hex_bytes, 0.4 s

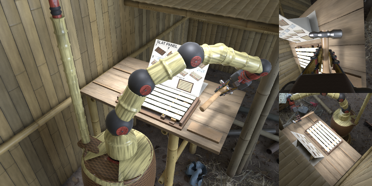R 462 786 1036, -43 81 40, 59 58 -56, 22. Base. Camera 1713, -1 61 80, 100 2 0

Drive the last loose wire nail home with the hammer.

A469F189948B7886EEFFF800800800
